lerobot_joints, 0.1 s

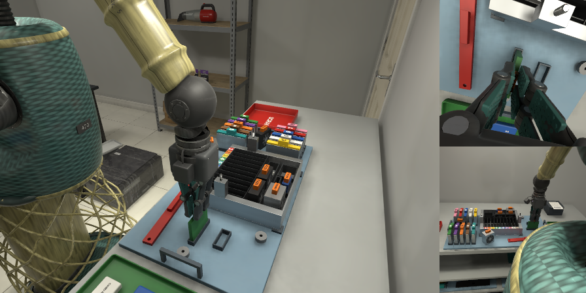R joints 155 -6 -2 120 10 -35 94, 627 -204 975, -1 0 -100, 98 -19 -1, 7. Torso joints 581. Base. Camera 784 -605 1372, -22 83 -51, 97 25 -1
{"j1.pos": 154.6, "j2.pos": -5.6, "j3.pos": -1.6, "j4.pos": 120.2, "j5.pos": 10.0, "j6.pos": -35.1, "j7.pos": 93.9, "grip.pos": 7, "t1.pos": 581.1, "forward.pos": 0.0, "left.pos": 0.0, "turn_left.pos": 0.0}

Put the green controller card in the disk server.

{"j1.pos": 156.7, "j2.pos": -5.8, "j3.pos": -1.9, "j4.pos": 119.6, "j5.pos": 10.0, "j6.pos": -37.9, "j7.pos": 93.8, "grip.pos": 0, "t1.pos": 581.2, "forward.pos": 0.0, "left.pos": 0.0, "turn_left.pos": 0.0}
